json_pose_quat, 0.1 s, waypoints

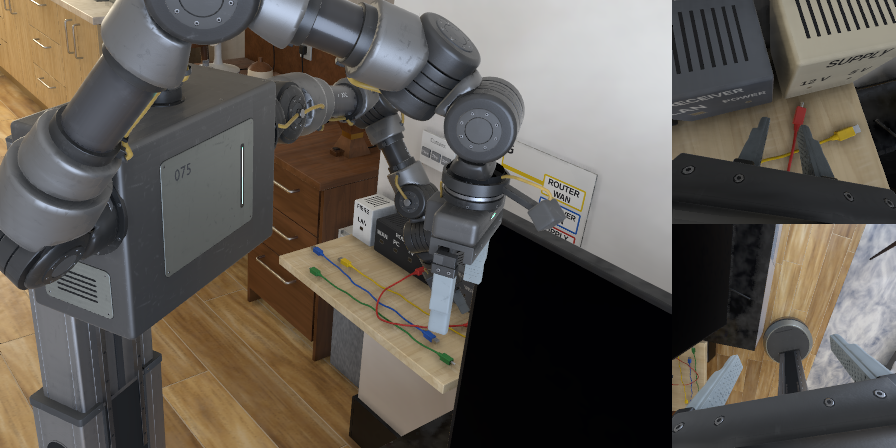R 522 -76 1331, 0 0 -100, 0 -100 0, 110. L 348 655 855, 40 32 -86, 60 -80 -1, 36. Base. Camera 700 -788 1781, -38 81 -46, 89 45 6
{"right": {"position": [0.522, -0.076, 1.331], "rotation": [0.000, 1.000, 0.000, 0.000], "gripper": 0.110}, "left": {"position": [0.348, 0.655, 0.855], "rotation": [0.090, -0.915, -0.305, -0.248], "gripper": 0.036}, "base": [0.000, 0.000, 0.000]}

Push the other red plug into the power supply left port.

{"right": {"position": [0.522, -0.077, 1.331]}, "left": {"position": [0.366, 0.647, 0.846], "rotation": [0.084, -0.922, -0.285, -0.250], "gripper": 0.035}, "base": [0.000, 0.000, -0.001]}
